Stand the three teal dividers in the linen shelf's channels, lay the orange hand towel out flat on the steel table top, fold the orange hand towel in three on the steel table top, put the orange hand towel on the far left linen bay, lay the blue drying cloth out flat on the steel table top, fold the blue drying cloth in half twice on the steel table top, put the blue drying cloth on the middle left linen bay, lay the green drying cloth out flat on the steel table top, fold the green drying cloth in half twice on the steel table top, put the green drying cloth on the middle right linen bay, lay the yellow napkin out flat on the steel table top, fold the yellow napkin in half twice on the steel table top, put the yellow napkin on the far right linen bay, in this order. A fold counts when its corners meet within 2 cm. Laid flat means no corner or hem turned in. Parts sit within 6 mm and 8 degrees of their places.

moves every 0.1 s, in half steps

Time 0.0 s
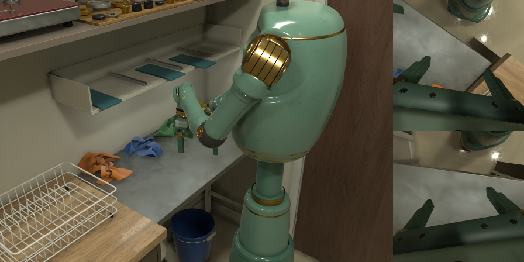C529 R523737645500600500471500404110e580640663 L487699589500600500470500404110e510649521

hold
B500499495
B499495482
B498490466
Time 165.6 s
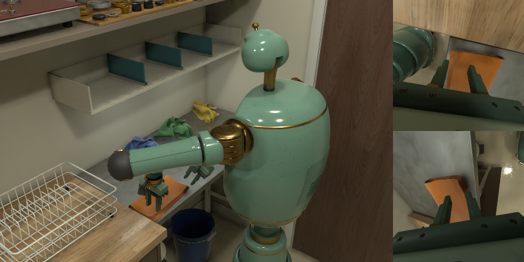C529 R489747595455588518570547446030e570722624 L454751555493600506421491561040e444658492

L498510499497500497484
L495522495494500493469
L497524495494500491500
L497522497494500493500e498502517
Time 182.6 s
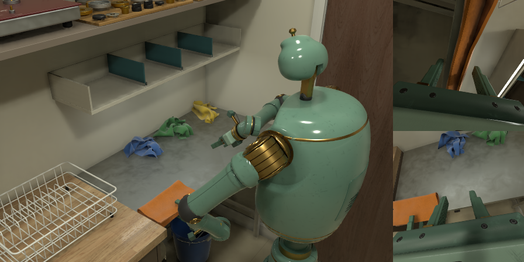C529 R518714616439564547562500579045e594683648 L476765572421503562497400502061e493707500

L500496498500498500475
L502496500500500500500
L502496500500500500490
L502496500500500500488
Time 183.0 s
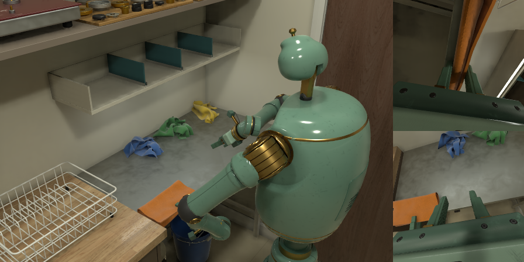C529 R518714616439564547562500579045e594683648 L476764571421504561497400502024e493707500

L500496500500500500490
L500496500500500500490
L500496500500500500491
L500498500500500500491
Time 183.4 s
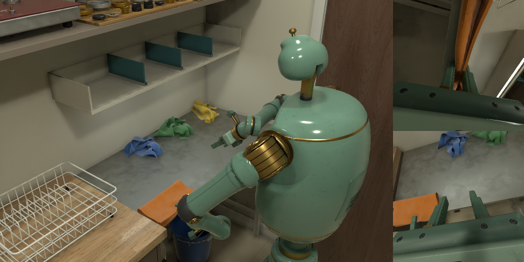C529 R518714616439564547562500579045e594683648 L476763572421504561497400502015e493706499

L500498500500500500492
L502498500500500500493
L500498500500500500493
L500500500
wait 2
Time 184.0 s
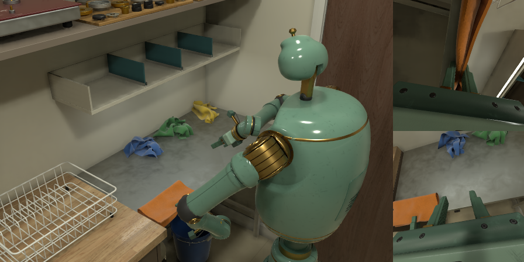C529 R518714616439564547562500579045e594683648 L476763572421504561497400502014e493706499

hold
hold
L500490500
L500480500
L499470502
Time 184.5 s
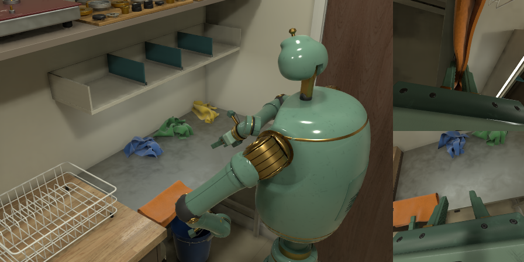C529 R518714616439564547562500579045e594683648 L476761572421504561497400502014e491705499

L497462505
L495456505e477476498
L493450506e475472498
L490452509
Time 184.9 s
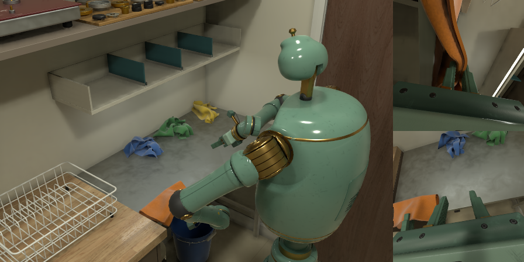C529 R518714616439564547562500579045e594683648 L475751573421504561497400503014e486700497

L487454514
L486454516
L486452516
L487452514
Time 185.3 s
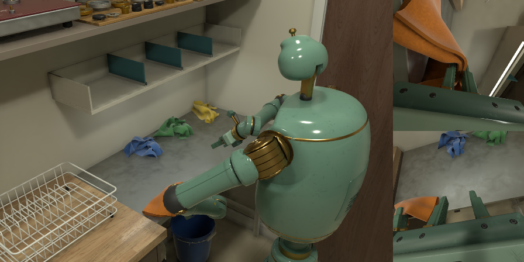C529 R518714616439564547562500579045e594683648 L472741576421504561497400502014e482695497

L488452511e480470503
L490452511
L490452511
L490452509
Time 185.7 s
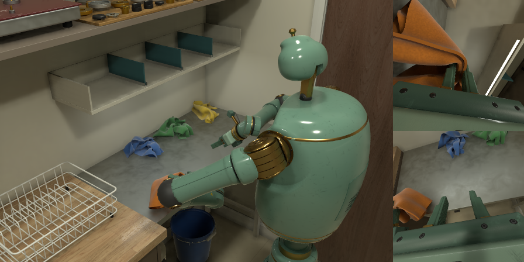C529 R518714616439564547562500579045e594683648 L469731579421504561497400502014e478688496

L490450509
L492454510e486470502
L492458510
L494468508
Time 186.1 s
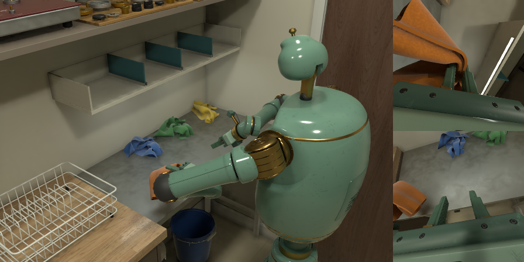C529 R518714616439564547562500579045e594683648 L468722580421504561497400502014e475682496

L495478503
L498488500
hold
hold
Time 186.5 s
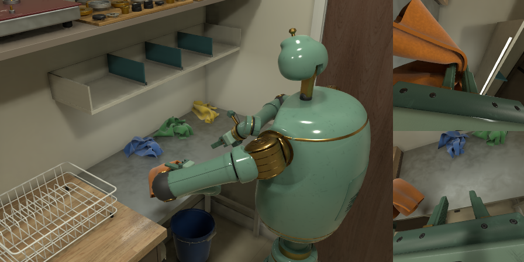C529 R518714616439564547562500579045e594683648 L467719581421504561497400502014e475681496

hold
hold
hold
hold
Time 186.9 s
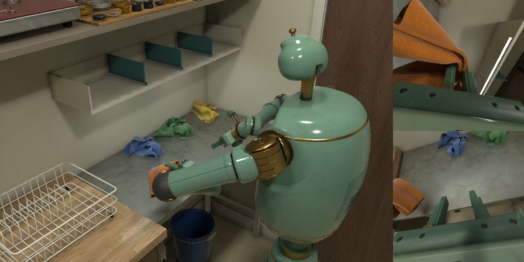C529 R518714616439564547562500579045e594683648 L467719581421504561497400502014e475681496

hold
hold
hold
hold
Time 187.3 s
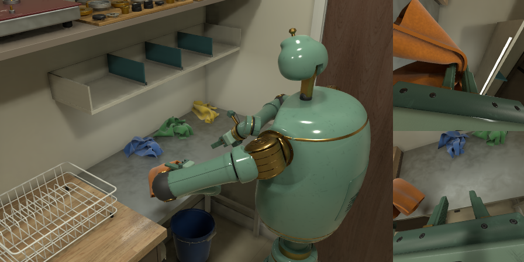C529 R518714616439564547562500579045e594683648 L467719581421504561497400502014e475681496

hold
hold
hold
hold
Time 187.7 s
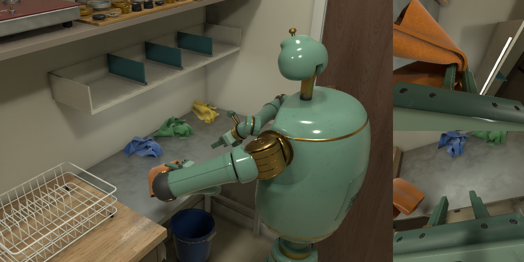C529 R518714616439564547562500579045e594683648 L467719581421504561497400502014e475681496

hold
hold
hold
hold
hold
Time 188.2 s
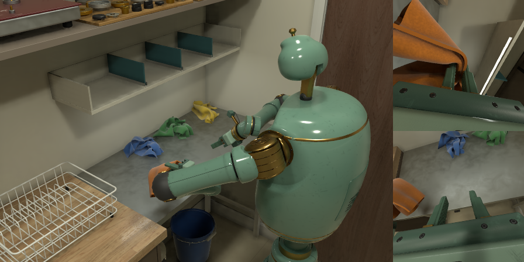C529 R518714616439564547562500579045e594683648 L467719581421504561497400502014e475681496

hold
hold
hold
L502496500
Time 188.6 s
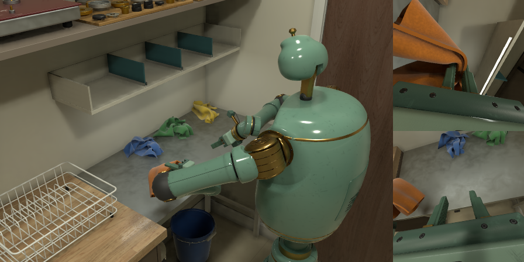C529 R518714616439564547562500579045e594683648 L467719581421504561497400502014e475681496

L500486500
L498472500
L498456500
L498442500e488468493
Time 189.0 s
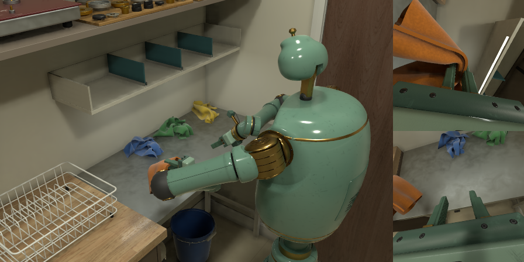C529 R518714616439564547562500579045e594683648 L467715581421504561497400502014e473678494

L498432500e486462493
L498428500500500502500e487462489
L498426500e489464488
L498426500e489462490
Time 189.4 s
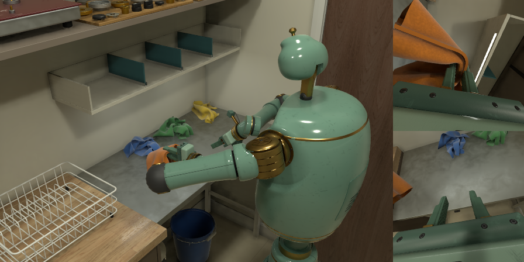C529 R518714616439564547562500579045e594683648 L466701581421504561497400502014e471670492

L498424499e489464490
L498424500e491464490
L498424499e493462489
L500424498e493462489
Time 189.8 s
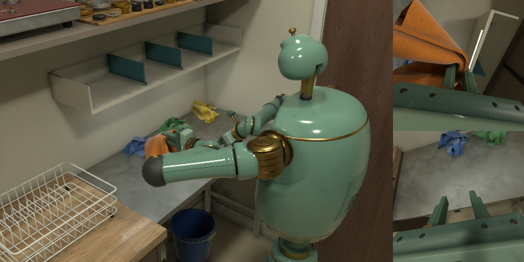C529 R518714616439564547562500579045e594683648 L465682581421504561497400502014e469662490

L502426500e494464493
L502424501502500501500e495464497
L500424500e497462495
L498426499e498462492
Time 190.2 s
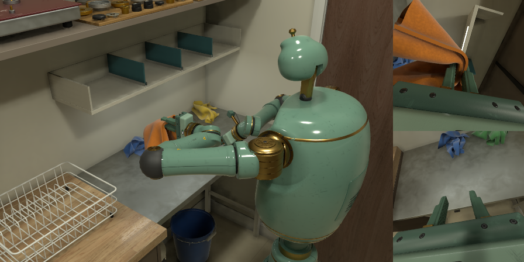C529 R518714616440564547562500579045e594684648 L465666581421503561498400502014e468654489

L500424498500500502500e500460494
L501424498e501460496
L502424500502500501500e501460496
L500424500503500503500e503460497
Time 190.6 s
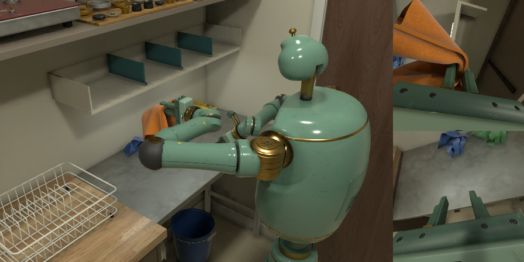C529 R518714616440564547562500579045e594683648 L465652581421502561498400501014e468645488

L498420500
L500420498
L500428500
L500438502
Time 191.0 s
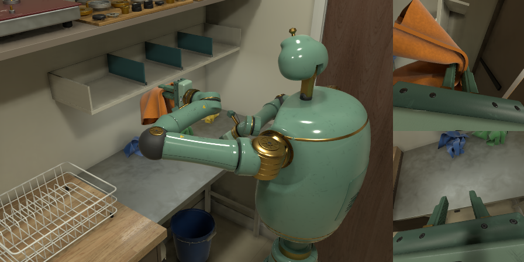C529 R518714616439564547562500579045e594683648 L465634581421501561499400501014e469636487

L502452501502500501500
L502468500
L501482498500500502500
hold
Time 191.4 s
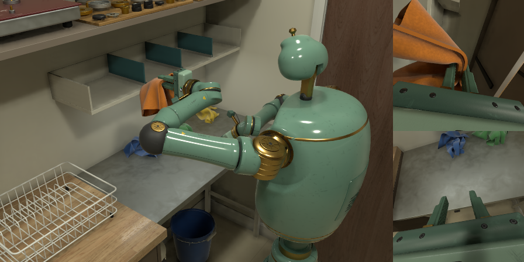C529 R518714616439564547562500579045e594683648 L465626581421500561500400500014e470633487

hold
hold
hold
hold
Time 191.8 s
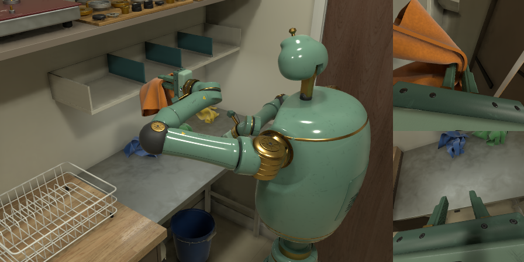C529 R518714616439564547562500579045e594683648 L465626581421500561500400500014e470633487

hold
hold
B501500500
B504500500
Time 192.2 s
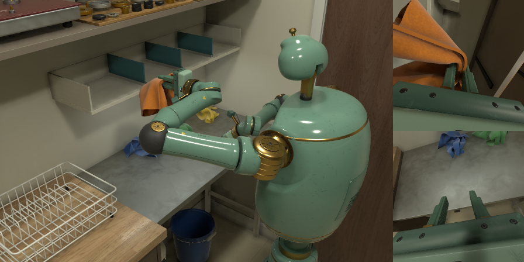C529 R518714616439564547562500579045e594683648 L465626581421500561500400500014e469633487

B508500500
L499500502 B513499500
B517499500
B521499500
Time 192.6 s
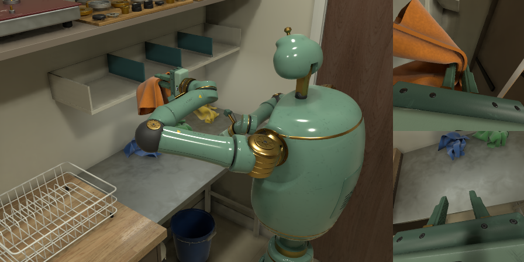C529 R514714619439564547562500579045e590683652 L461626585421500561500400500014e465633490

B523499499
B525499499
B527499500
B528498500
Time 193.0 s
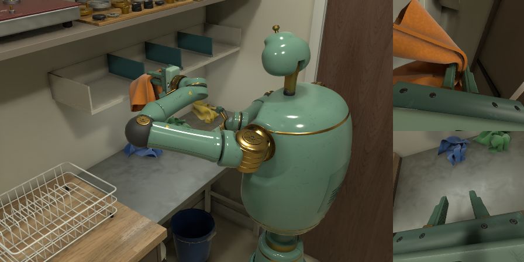C529 R506714626439564547562500579045e582683659 L453626592421500561500400500014e457633498

B527498499
B526499499
B523499500
B521499500
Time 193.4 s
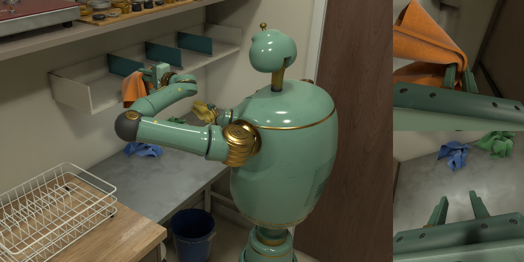C529 R498714634440564547562500579045e574683666 L444626600421500562500400500014e449633505

B518499500
B514499500
B510500500
hold
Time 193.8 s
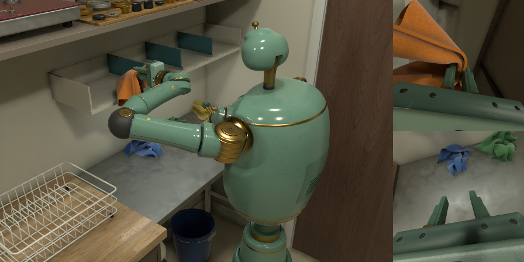C529 R493714638440564547562500579045e569683670 L440626604421500562500400500014e444633509

hold
hold
hold
hold
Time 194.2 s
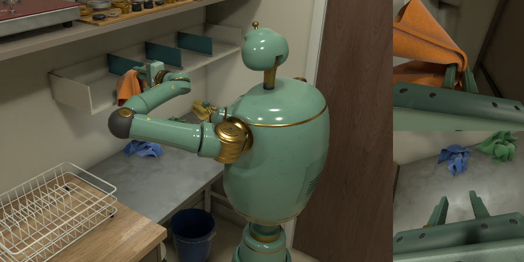C529 R493714638440564547562500579045e569683670 L440626604421500562500400500014e444633509

hold
hold
hold
hold
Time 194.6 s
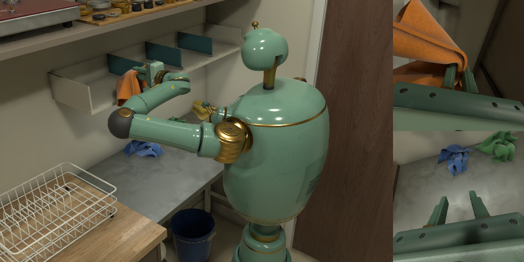C529 R493714638440564547562500579045e569683670 L440626604421500562500400500014e444633509

hold
hold
hold
hold
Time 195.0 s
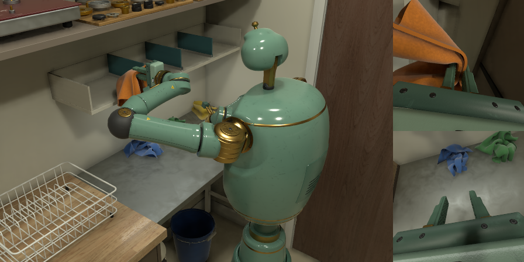C529 R493714638440564547562500579045e569683670 L440626604421500562500400500014e444633509

hold
hold
hold
hold
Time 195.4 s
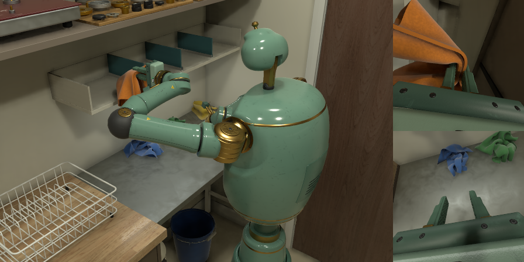C529 R493714638440564547562500579045e569683670 L440626604421500562500400500014e444633509

hold
hold
hold
hold
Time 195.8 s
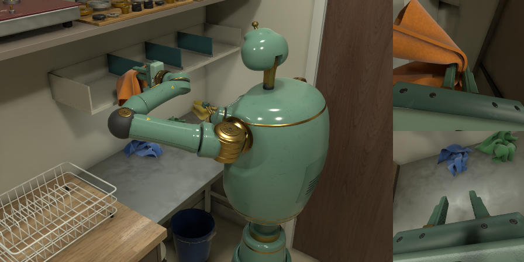C529 R493714638440564547562500579045e569683670 L440626604421500562500400500014e444633509

hold
hold
hold
hold
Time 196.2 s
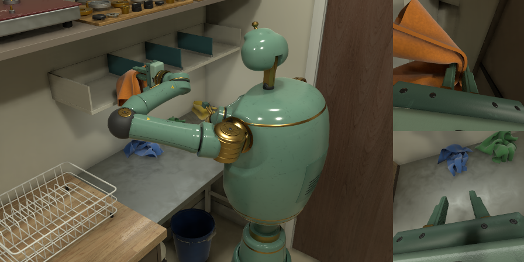C529 R493714638440564547562500579045e569683670 L440626604421500562500400500014e444633509

hold
hold
hold
hold
